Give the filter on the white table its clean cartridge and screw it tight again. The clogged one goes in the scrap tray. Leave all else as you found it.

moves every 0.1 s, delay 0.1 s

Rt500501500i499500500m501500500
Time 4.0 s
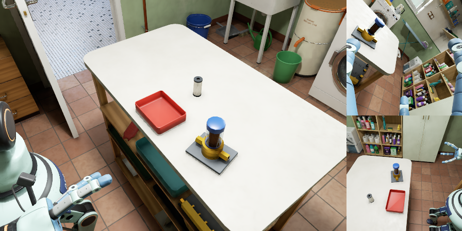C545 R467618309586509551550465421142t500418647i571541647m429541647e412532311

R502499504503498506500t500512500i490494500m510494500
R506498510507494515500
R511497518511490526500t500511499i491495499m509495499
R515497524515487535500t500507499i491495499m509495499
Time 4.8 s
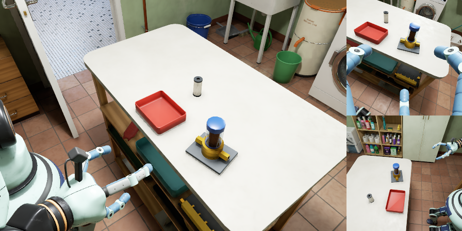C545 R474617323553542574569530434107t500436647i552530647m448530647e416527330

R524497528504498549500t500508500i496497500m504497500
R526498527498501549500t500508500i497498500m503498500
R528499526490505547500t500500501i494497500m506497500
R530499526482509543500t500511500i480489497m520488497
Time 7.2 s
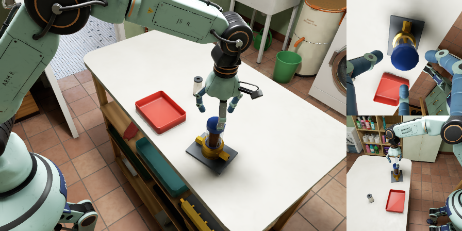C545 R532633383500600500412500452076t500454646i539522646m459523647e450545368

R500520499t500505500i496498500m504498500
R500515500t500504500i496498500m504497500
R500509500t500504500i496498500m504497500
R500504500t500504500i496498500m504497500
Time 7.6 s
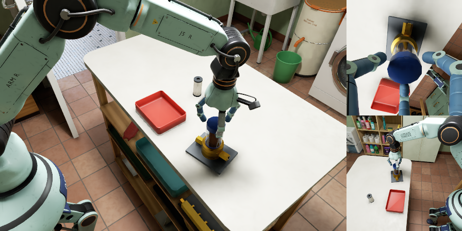C545 R532642383500600500412500452065t500460646i535520646m465520647e452548368

R500501500t500504500i496498500m504498500
Rt500504500i496498500m505498500
Rt500504500i496498500m505498500
Rt500504500i496498500m501500500
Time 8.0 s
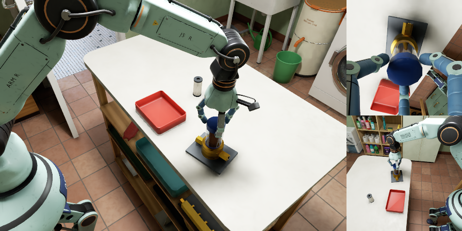C545 R532643383500600500412500452055t500465646i531518646m469518647e453548368

Rt500504500i501500500
Rt500506498i491495497m510494497
Rt500518494i476486490m526485489
Rt500528487i464479479m537478478
Rt500530486i463479477m538478476
Rt500529486i464480478
Rm538479477
hold
R500499500500495500500
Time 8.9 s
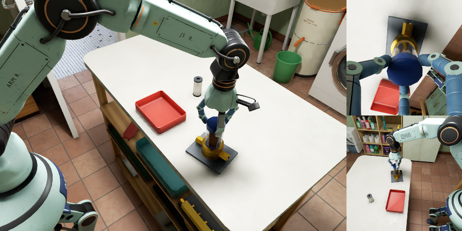C545 R532643383500600500412500452049t500469646i528516646m471517646e453548368

R500499500500487500500
R500499500500476500500
R499499501500466500500
R499499502500456500500i467477479m540482477
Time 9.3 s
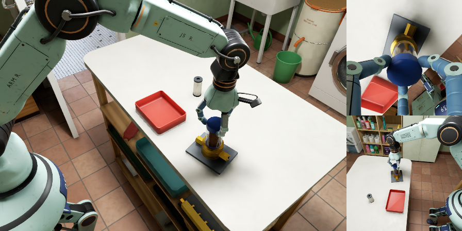C545 R532643383500600500427500432049t500469646i526518646m469515646e453548368

R499499501501446500500
R499499501501441500500
R499499501501440500500
R499499501501440501500
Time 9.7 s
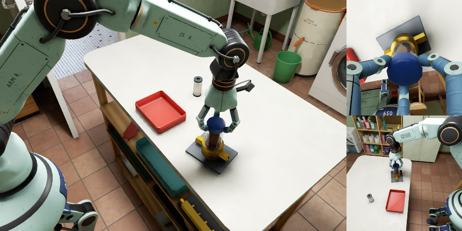C545 R532643383500600500487500401049t500469646i528516646m470517646e452548368

R499499501500439501500
R499499501501440500500
R499499500501440500500
R499499500501440501500
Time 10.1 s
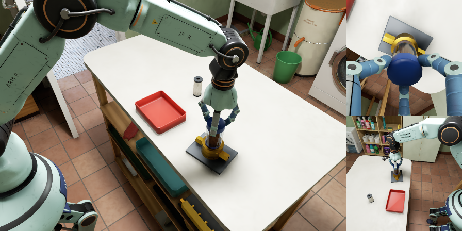C545 R531643384500600500577500436049t500469646i527516646m470517646e452548369

R499499500501440501500
R499499500501440501500
R499499500500440501500
R500499500500440501500
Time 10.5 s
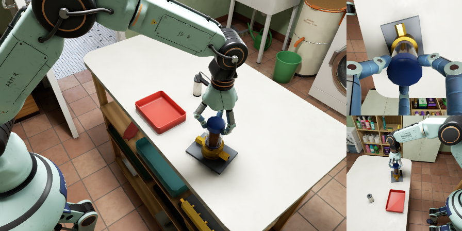C545 R531643383500600500598500521049t500469646i527516646m470517646e452547368

R500499500501441501500
R500499500501440501500i465480479m540480477
R500499500500440501500
R500499500500440501500
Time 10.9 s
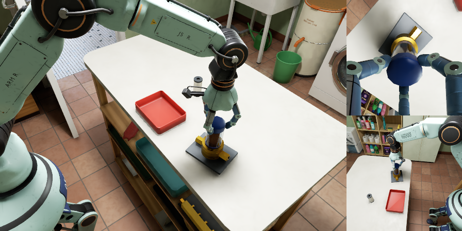C545 R531642383500600500545500589049t500469646i528516646m470516646e452547368

R500499500500440501500
R500499500500440501500
R501499500500440501500
R501499500501440501500
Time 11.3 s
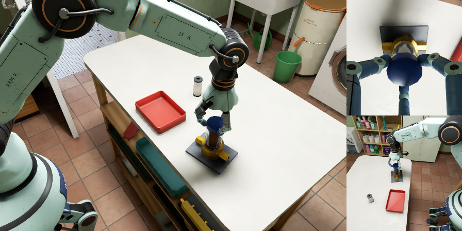C545 R531642383500600500458500591049t500469646i528516646m471517646e452547368

R500499500501440500500
R500500501500456500500
R500500501499479500500i464481478m539480477
hold
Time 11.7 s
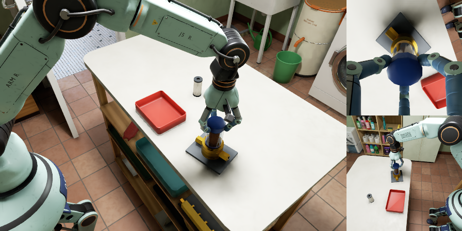C545 R532642383500600500408500540049t500469646i528516646m471517646e452548368

R500500500500500500500
hold
Rt500527488i465482480m537481479
R499500500500499500500t500514495i481491493m520490493
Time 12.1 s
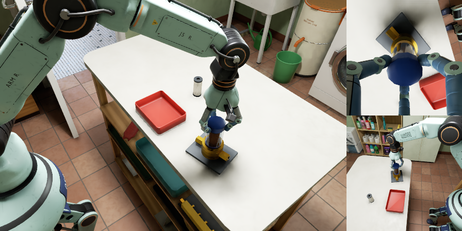C545 R532642383500600500408500539049t500469646i528516646m471517646e452548368

R500500500500496500500t500499500i500500501m500500501
Rt500498500i502501500m498501500
Rt500496500i503502500m497502500
R500500501499515500500t500494500i505503499m496503499
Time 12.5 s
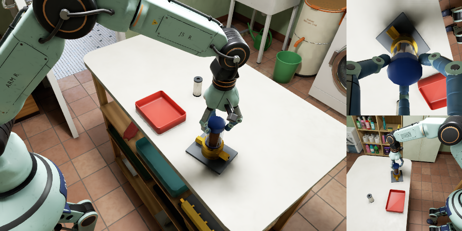C545 R532642383500600500407500536054t500466646i530517647m469518647e452548368

R500500501499536500500t500494501i506503500m496503500
R500500500499551500500i504502500m498501500
R500500500500557500500i501501500
R500500500500559499500
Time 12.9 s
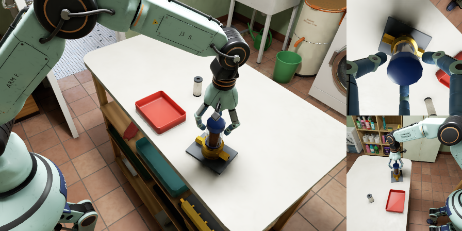C545 R532642383500600500432500573064t500461647i535520646m465520646e452548368

R500500501499559500500
R500500501499559500500
R500500501499560500500
R500500500500560500500
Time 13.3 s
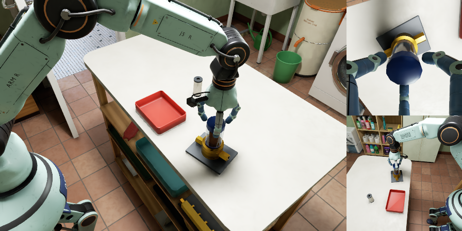C545 R532642383500600500525500597064t500460647i535520646m465520647e452548368

R500500500500559500500
R500500500499559500500
R500500500499559500500
R500500500499560499500
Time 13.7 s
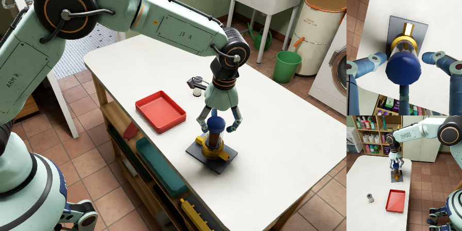C545 R532642383500600500590500543064t500460647i535520646m465520647e452548368

R500500500499560499500
R500500500500559500500
R500500500500560500500
R500500500499560500500
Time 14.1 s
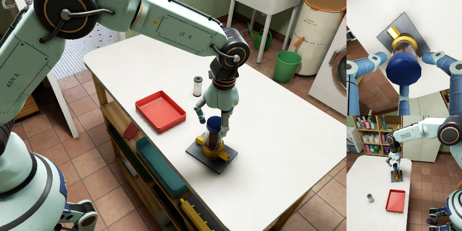C545 R532642383500600500590500456064t500460647i535520646m465520647e452548368

R499500500499559499500
R500500500499559499500
R500500500500560499500
R500500500500559500500
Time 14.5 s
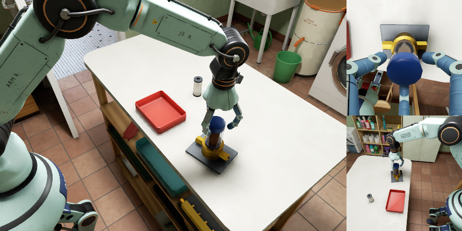C545 R532642383500600500522500403064t500460647i535520646m465520646e452548368

R500500500499559500500
R500500500499544500500
R500500500500520500500
R500500500500505500500
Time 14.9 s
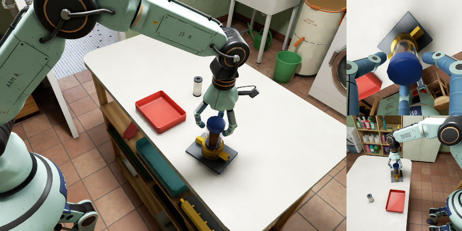C545 R532642383500600500455500410064t500460647i535520646m465520647e452548368

hold
R500500500t500502500m501500500
R500500500500498500500t500506500i496498500m504498500
R500500500500495500500
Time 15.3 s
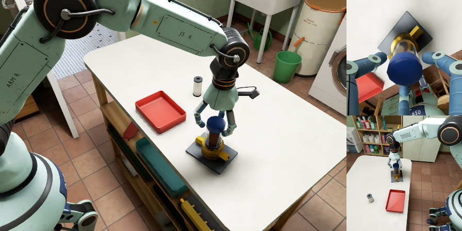C545 R532642383500600500452500412064t500461647i535520646m466520647e452548368

R500500500500495500500t500506500i496498500m504497500
R500500500500497500500t500506500i496498500m504497500
R500500500500492500500t500503500i497498500m504498500
R500500500500482500500t500502499i500499500m501499500
